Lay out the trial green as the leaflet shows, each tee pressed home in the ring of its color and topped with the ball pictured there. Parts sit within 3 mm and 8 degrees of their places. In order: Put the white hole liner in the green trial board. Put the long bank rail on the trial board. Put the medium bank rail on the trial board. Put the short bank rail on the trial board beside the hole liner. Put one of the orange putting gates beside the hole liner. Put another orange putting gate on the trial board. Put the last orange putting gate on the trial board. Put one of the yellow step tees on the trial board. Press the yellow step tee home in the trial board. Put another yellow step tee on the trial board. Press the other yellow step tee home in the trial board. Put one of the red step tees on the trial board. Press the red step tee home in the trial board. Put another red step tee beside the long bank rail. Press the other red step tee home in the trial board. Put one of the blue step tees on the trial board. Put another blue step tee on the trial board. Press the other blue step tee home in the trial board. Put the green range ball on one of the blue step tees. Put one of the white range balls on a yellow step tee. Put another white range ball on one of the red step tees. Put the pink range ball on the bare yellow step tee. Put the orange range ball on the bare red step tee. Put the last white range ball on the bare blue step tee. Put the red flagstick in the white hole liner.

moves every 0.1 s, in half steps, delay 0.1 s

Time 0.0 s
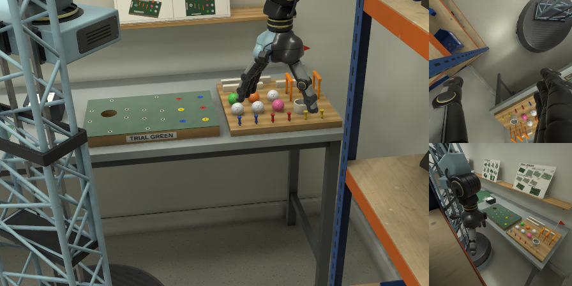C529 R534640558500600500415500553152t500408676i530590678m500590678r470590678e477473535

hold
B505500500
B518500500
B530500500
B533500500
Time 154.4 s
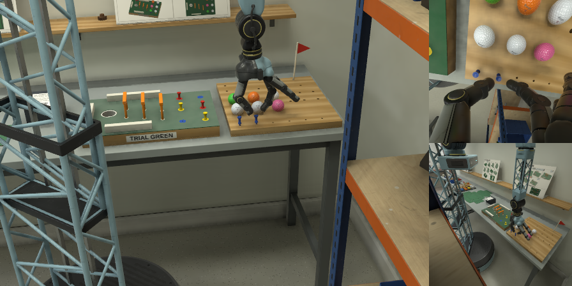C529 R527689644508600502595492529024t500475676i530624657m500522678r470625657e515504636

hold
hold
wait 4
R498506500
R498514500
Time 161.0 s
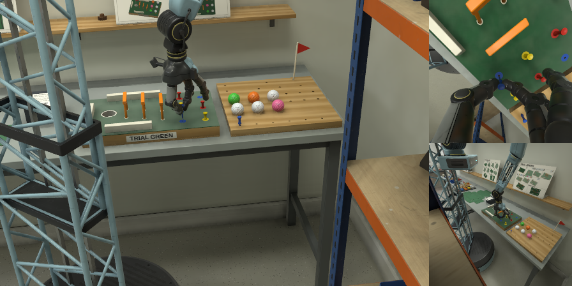C529 R467686645501599511555490583002t500486675i530594676m500512678r470594676e510511648

R500510500
R500510500
R500510500
R500510500
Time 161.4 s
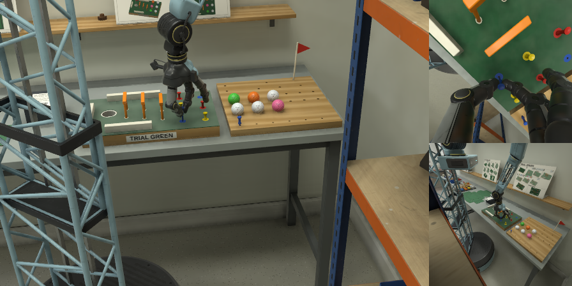C529 R467688645501599511555490583002t500486675i530594676m500512678r470594676e510513648

R500510500
R500510500
R500512498
R500510500
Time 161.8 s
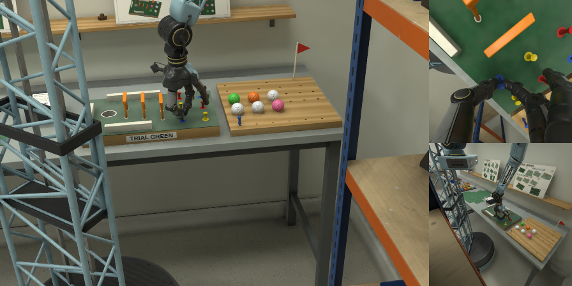C529 R467691645501599511555490583002t500486675i530594676m500512678r470594676e511516648

R500510500
R500510500
R500508500
hold
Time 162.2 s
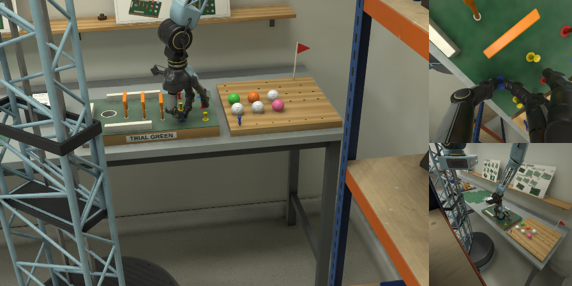C529 R467693644501599511555490583002t500486675i530594676m500512678r470594676e511518648

hold
hold
R500500500t500504499m500493498
R500502500t500499500m500499500
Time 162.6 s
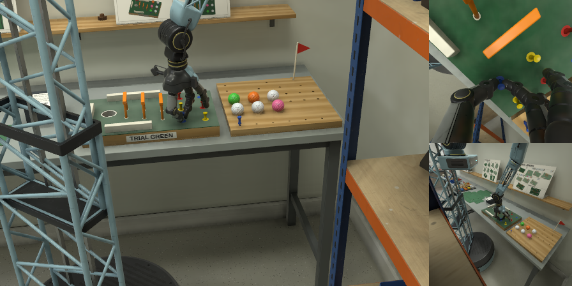C529 R467693645501599511555490583003t500486675i530594676m500512678r470594676e511518648

Rm500501500
hold
Rt500499499m500501499
Rt500499500i500502499m500501500r500502499
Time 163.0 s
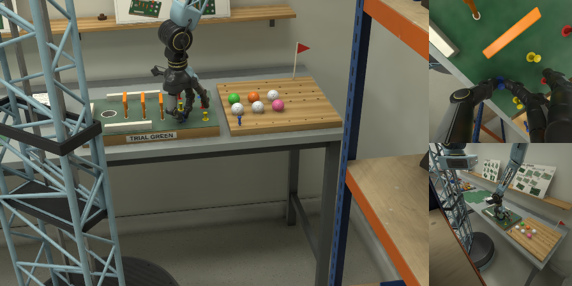C529 R467693645501599511555490583006t500484676i530594676m500514678r470594676e511518648

Rt500495500i500506498m500505500r500506498
R500498500t500491500i500517491m500508500r500517491
R500488500i500520489r500520489
R500476500t500495500i500519488r500519488
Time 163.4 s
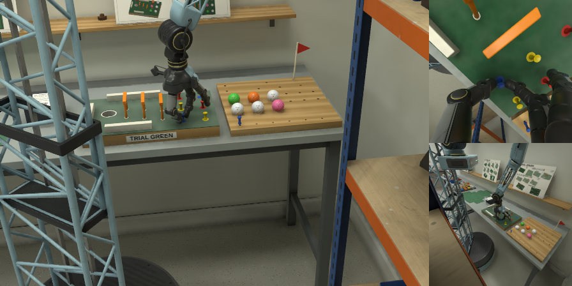C529 R467692645501599511555490583020t500478675i530609669m500521678r470609669e511517648

R502468502i500514490r500514490
R504466504i500508493r500508493
R508472512i500505496r500505495
R513482520i500503497r500503497
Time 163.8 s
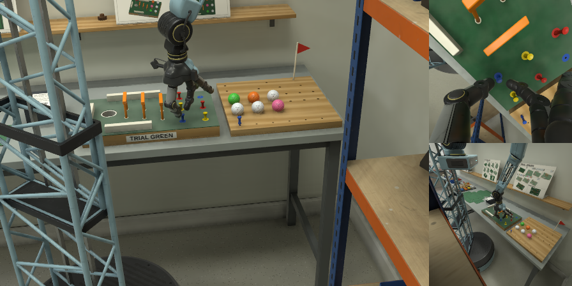C529 R468686646501599512555490583023t500476676i530621661m500522678r470620661e510510649

R515494524i500505496r500503497
R515504522r500503497
R508514512i500503497r500503497
R504518504i500501499r500503497
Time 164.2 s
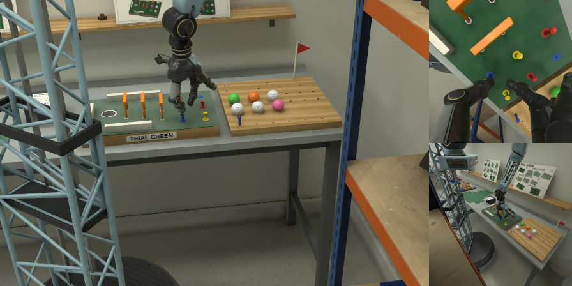C529 R470686650501599511555490583023t500476676i530624657m500522678r470619662e508508650

R502514500r500503497
R502506502500500500500t500499501r500503497
Rr500503497
Rt500498501r500504496
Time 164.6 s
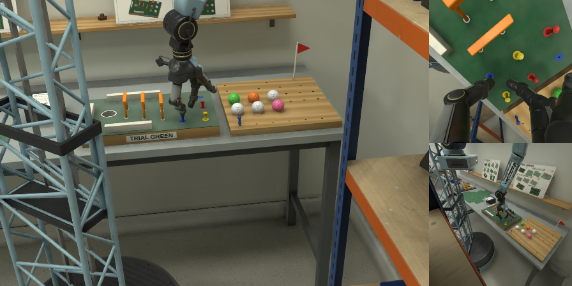C529 R470687650501599511555491583022t500476675i530625657m500522678r470616664e508510651

R500504500t500498501
R502494500r500506495
R506484498
R524474495
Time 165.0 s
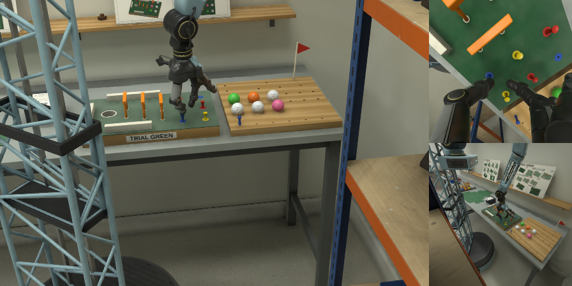C529 R471686650501599511555491583024t500475676i530625657m500522678r470617664e508508651

R540470491500502500500r500505496
R542476493500508500500t500501500r500505496
R534488495500514500500r500505496
R532494495498524500500r500504496
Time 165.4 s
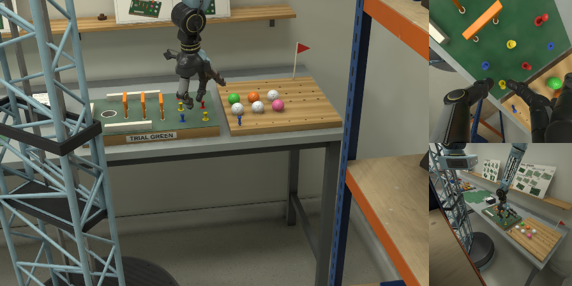C529 R478682649501599511558490581024t500475676i530625657m500522678r470621660e509502646

R536496493498532500500r500503497
R542496493498536498500e513490472
R550498491498538498500
R560498490496538498500t500499500
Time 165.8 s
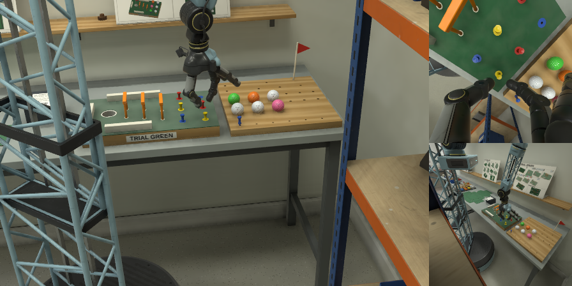C529 R486681647504600509575491566023t500476676i530625657m500522678r470624657e512500641

R564500488496538500500
R560502490496540500500
R554502492498540498500
R544502495498536498500
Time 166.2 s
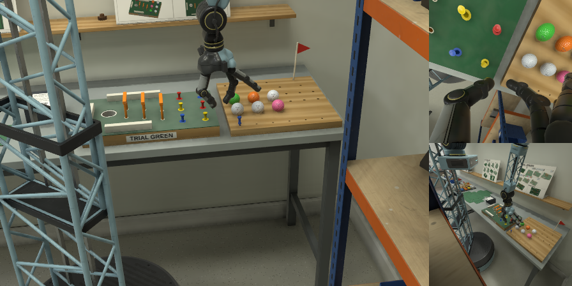C529 R499681645506600505590492542024t500475676i530625657m500522678r470625657e514498637

R536504495498532498500
R534506495498524498500
R532510493498516500500
R538524495
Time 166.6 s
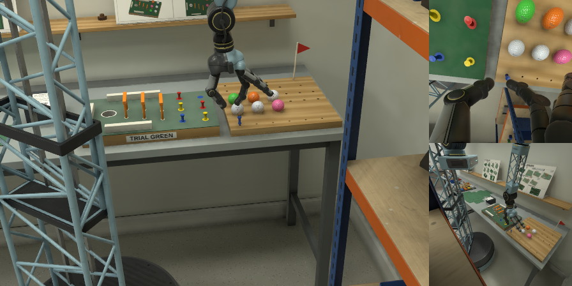C529 R508682644508600502597492521024t500475676i530625657m500522678r470625657e514498636

R540536495
R526538495
R510530496500500498500
R500516500
